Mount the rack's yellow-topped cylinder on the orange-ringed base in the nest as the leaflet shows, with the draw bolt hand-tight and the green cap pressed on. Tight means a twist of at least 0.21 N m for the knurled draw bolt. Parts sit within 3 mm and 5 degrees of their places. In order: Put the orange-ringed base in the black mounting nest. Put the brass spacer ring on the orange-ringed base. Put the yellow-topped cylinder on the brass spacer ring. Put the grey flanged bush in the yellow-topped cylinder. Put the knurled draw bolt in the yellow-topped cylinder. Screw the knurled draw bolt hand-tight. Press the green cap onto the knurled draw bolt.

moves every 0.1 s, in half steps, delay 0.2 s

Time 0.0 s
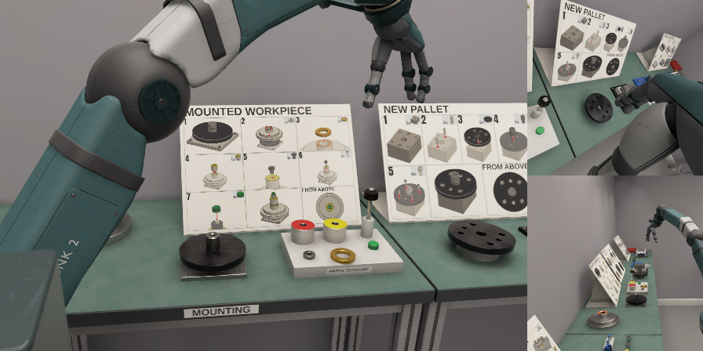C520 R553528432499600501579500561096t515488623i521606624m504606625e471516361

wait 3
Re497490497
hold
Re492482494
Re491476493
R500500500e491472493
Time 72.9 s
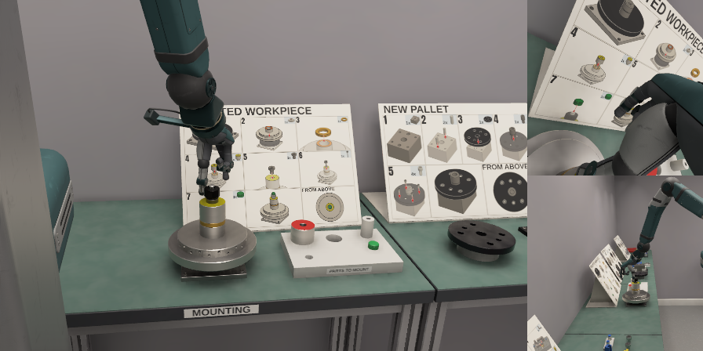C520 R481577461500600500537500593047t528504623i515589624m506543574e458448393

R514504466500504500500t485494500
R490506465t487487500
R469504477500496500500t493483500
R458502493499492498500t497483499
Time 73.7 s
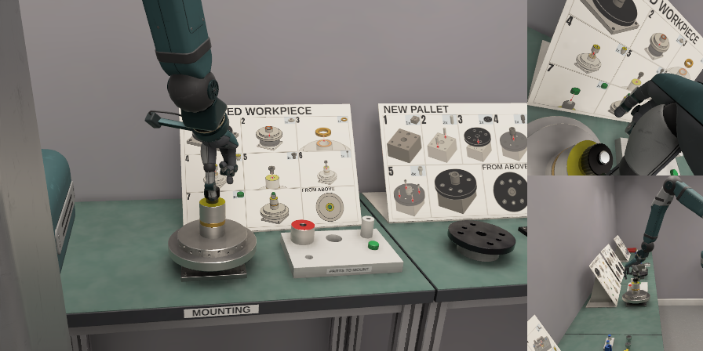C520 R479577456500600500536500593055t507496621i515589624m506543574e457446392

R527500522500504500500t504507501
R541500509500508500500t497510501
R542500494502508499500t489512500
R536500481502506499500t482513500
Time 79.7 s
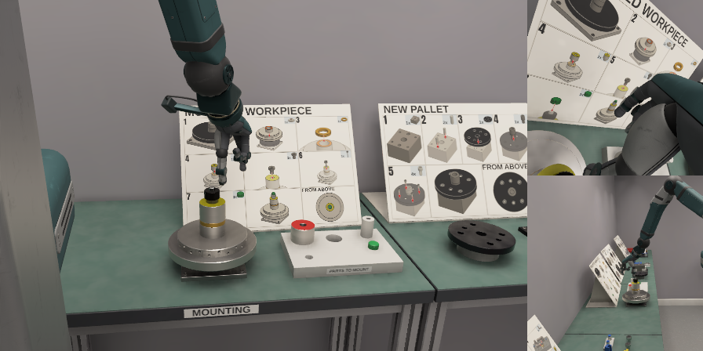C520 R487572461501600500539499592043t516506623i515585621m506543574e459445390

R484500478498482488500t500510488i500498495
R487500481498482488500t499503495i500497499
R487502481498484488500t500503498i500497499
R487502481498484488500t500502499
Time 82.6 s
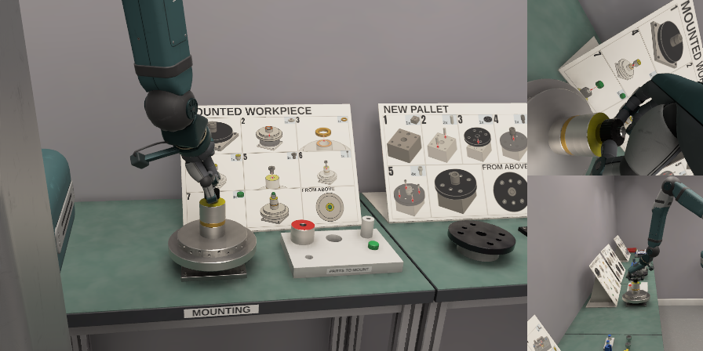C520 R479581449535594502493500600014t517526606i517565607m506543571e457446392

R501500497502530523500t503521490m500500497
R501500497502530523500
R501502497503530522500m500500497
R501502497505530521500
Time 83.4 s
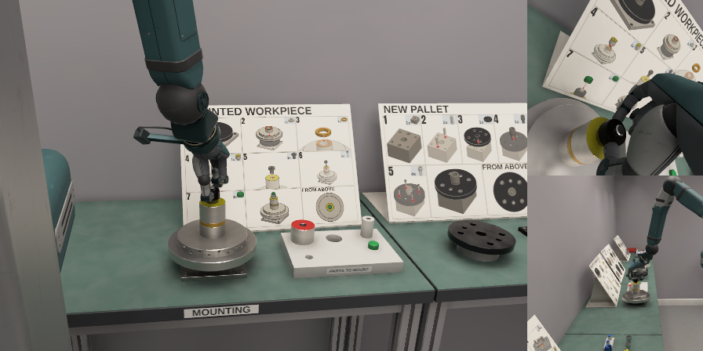C520 R479581448501600500537499593013t513526607i520565608m506544563e459446391

R501502497511530519500t508521489m500501500
R501502497511530519500
R501502497513530519500
R501502497515530518500
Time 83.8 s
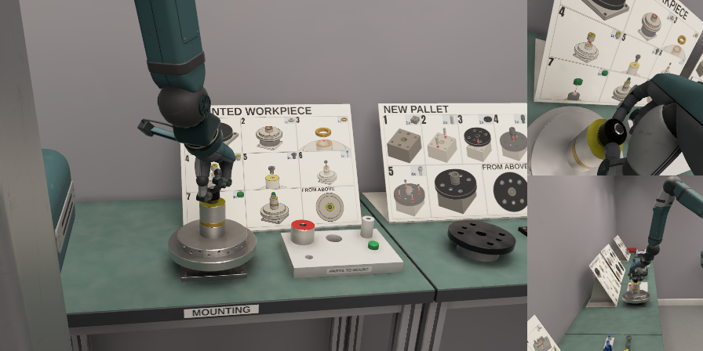C520 R478581448487599509557500582014t512527607i520566608m506545563e460446391

R501502497517530518500t510521489
R501502497517528518500
R501504497519528517500
R501504497520528516500
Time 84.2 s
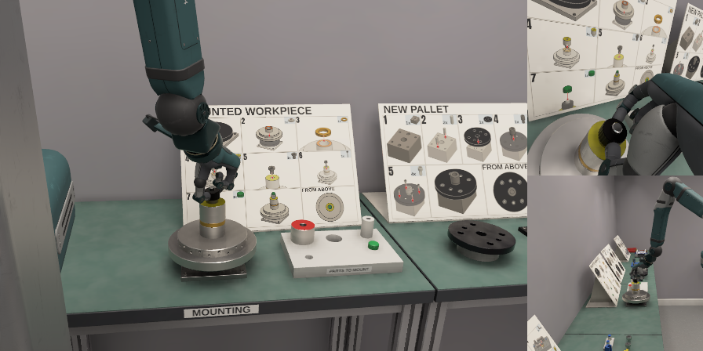C520 R478581448478595524574500568014t512527607i520566608m506545563e461447392

R501504497520524514500
R502504499517520513500
R502502499511514509500t512521490
R502502499505506502500
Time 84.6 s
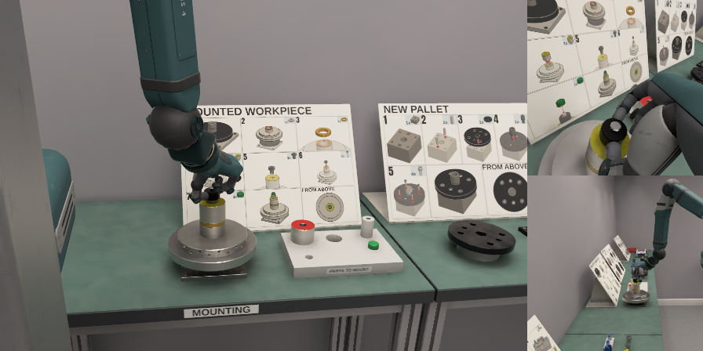C520 R478581449473587541584500554013t512527606i521566609m506545563e462450393

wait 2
Rt508514494i500484491
R503500501t502503499i500496499
R503500501495496498500t499498500i500501500
R503502501489490493500t499496501i501503500
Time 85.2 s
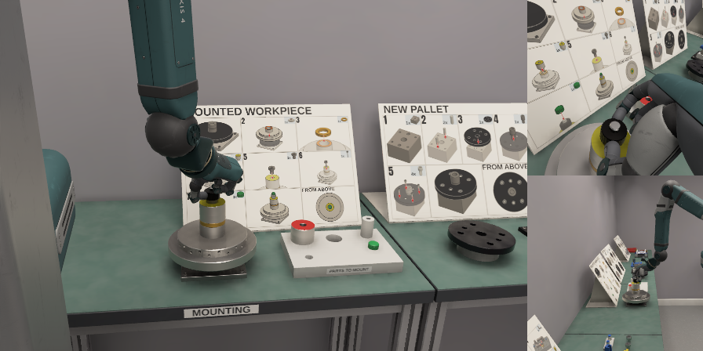C520 R477581449473586544585500552014t513527606i520566609m506545563e462450394

R503502501485482488500t499493501i500507500m500500501
R503500501482478485500t502493500i499507499m500499505
R503498501480476484500t503497500i497504499m500500506
R501498502481474483500t503500499i497500499m500500506
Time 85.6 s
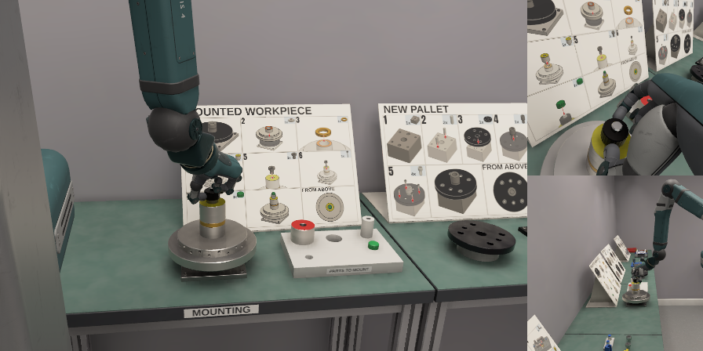C520 R478581449476592531578500562023t512521607i520573609m506545564e461449392

R499498503484474484500t502502500m500500506
R499498503484474484500t502501500m500499505
R500498500486472484500i499499500
R500498500486472484500t501500500
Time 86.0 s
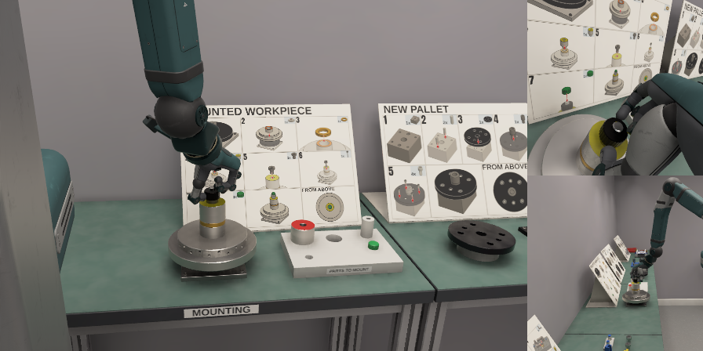C520 R478581448483597515565500576022t516521607i517573608m506544572e460447391

R499500503488472483500
R499500503490472482500m500500501
R498500501492472482500
R499498503492472482500
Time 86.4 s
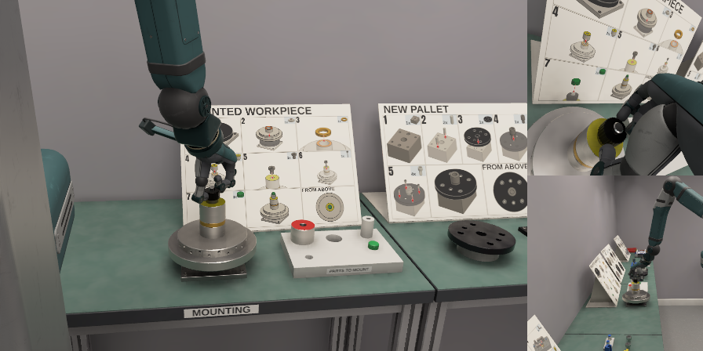C520 R478581448493600504549500587022t517521607i517572608m506544574e459446391

R499498503492472482500
R498500501493472481500
R498500501495472480500
R498500501495472480500
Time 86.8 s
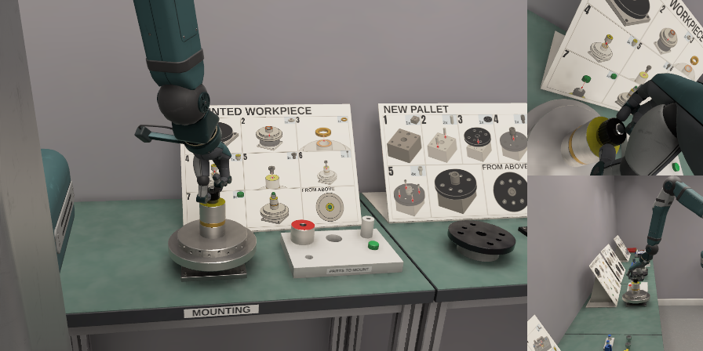C520 R479581448509600498526500596022t517521607i517572608m506544574e458446391

R498500501497472480500
R496500501497472480500
R497500499498478482500
R500500500500484487500
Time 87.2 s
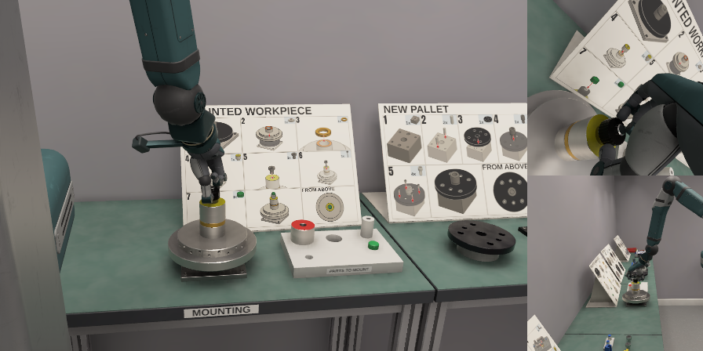C520 R479581448523597498508500600022t517521607i517572608m506544574e457446392

R500500500500492494500
hold
hold
Rt501505500i501495500
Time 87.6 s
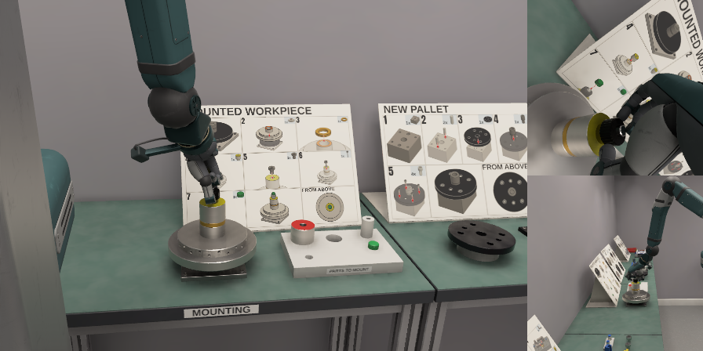C520 R479581448531595500498500600022t517521607i517572608m506544574e457446392

hold
R500500500500508506500i501495500
R500500500501518515500i500495500
R502500499502524518500t499500499i500496499
R502500499503528520500t501509496i502489495m500500497
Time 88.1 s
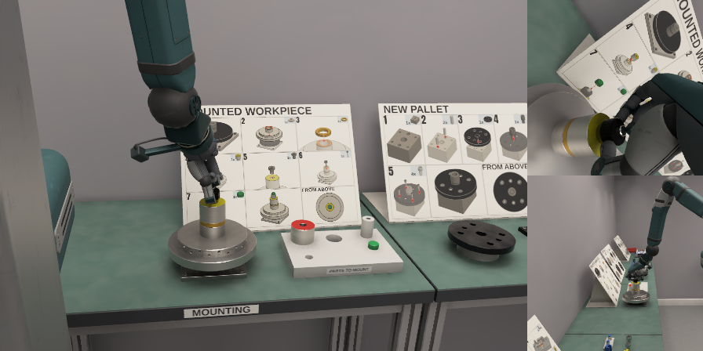C520 R479581448527596499502500600016t517525607i517568608m506544574e457446392

R502500499503530522500t502518492i504483490
R501500497505530521500t503520491i504481489m500500497
R501500497505526520500t503522491i503480489m500500497
R502500499505524515500t504522490i502479488m500500497
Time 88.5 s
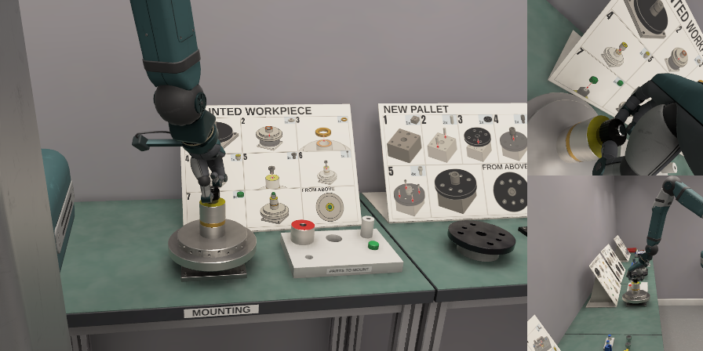C520 R479581448511599497523500597014t516526606i519566607m506544572e458446391

R504500499505520513500t506522490m500500497
R503500497504518511500m500500497
R501500497503516509500
R501500497505516509500t508522489m500500497
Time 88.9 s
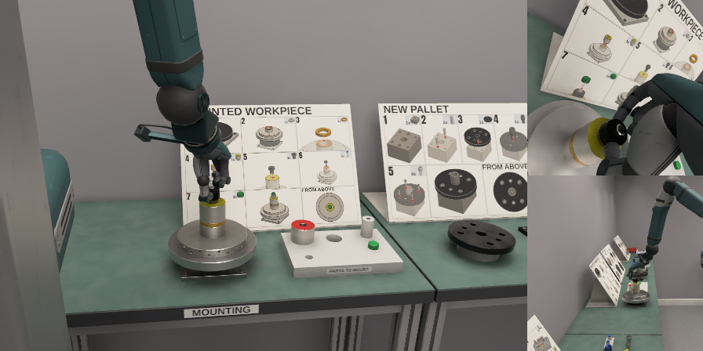C520 R478581448499600501540500592013t513527607i520566608m506544568e459446391

R501502497505516509500
R503502497505516509500t510522489m500500497
R503502497505516509500
R503502497506516511500
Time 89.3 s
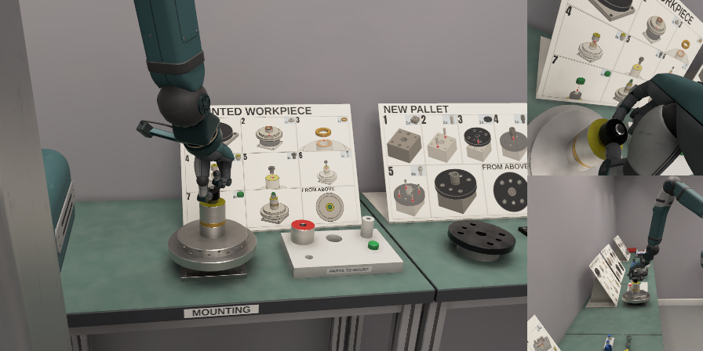C520 R478581448492600505550500587013t511527607i521566608m506544565e459446391

R503502497506518511500t511522489m500501499
R503502497506516511500
R503502497507516508500
R503502497508516510500
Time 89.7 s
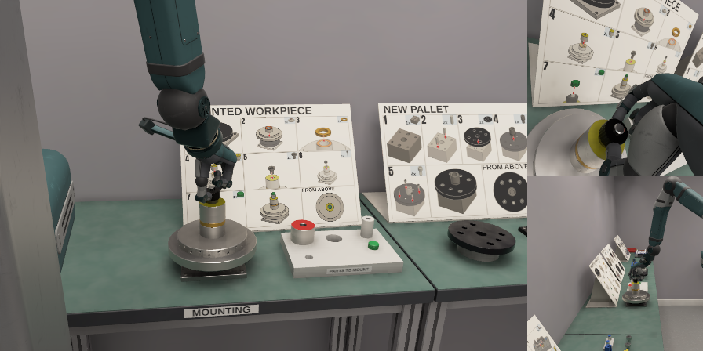C520 R478581448486599510558500581013t511527607i521566608m506544563e460446391

R503502497508516510500t512522489
R503502497508516510500
R503502497508516510500
R503502497509516507500t513522489
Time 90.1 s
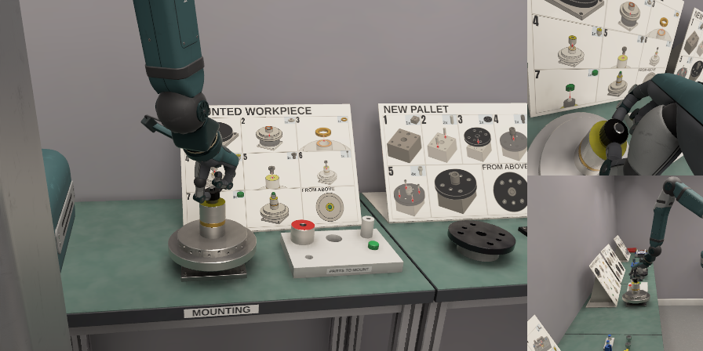C520 R478581448481596518568500573013t511527606i521566609m506545563e460447391

R505502496509516507500
R505502496510516509500
R505502496510516509500
R505502496509514507500t512522489
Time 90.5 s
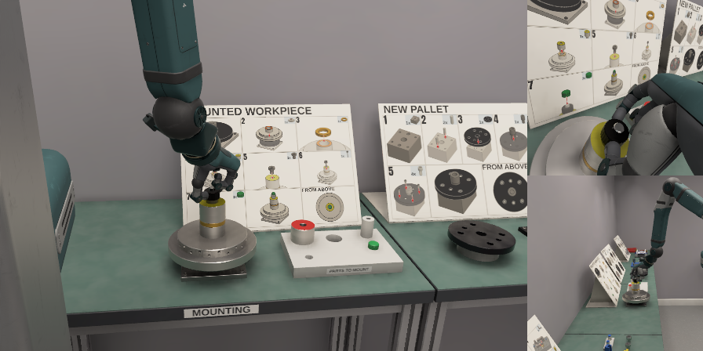C520 R477581449477594525575500567013t514527607i521566609m506545563e461448392

R505504496511514507500
R505504496511514509500
R505502496506510506500
hold
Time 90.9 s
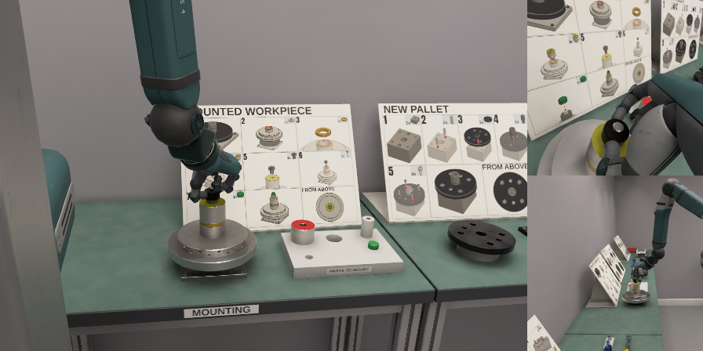C520 R477581449475590535581499559014t514527606i521566609m506545563e461449393

hold
R506502498t507511496i500486493
Rt500499500i500499500
R506498498t500498500i500502500
R506492498t499495501i500505500
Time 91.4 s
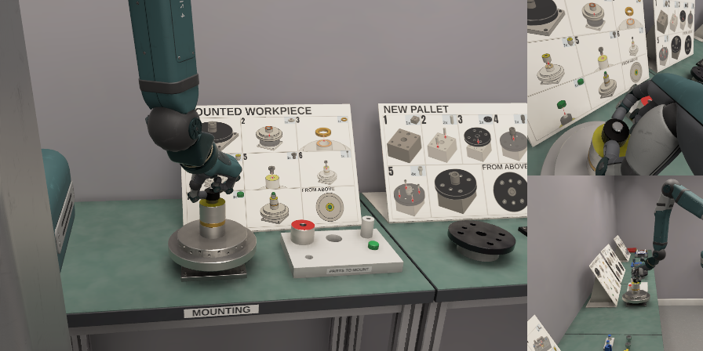C520 R477581449474589537582500557014t514527606i521566609m506545563e461449393

R503482497t500494500i499507499m500499503
R506472498t501494500i497505499m500499506
R519466500500504500500t502498500
R537468502503508501500i497500499m500500506
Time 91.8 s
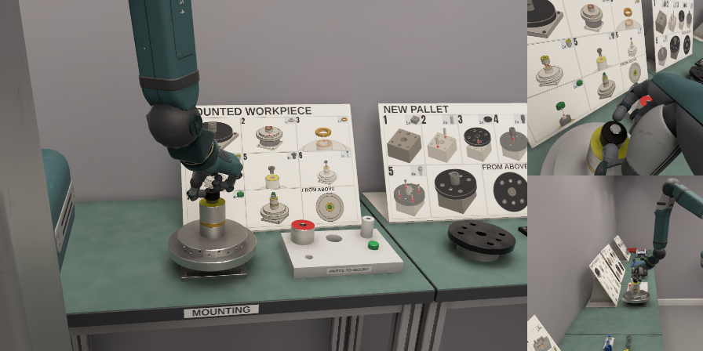C520 R478578449474589537582500557022t514522607i520572609m506544565e461446391

R565486503505516502500m500500506
R590508503508524504500t501501500
R602524503510526503500
R604530502510526503500
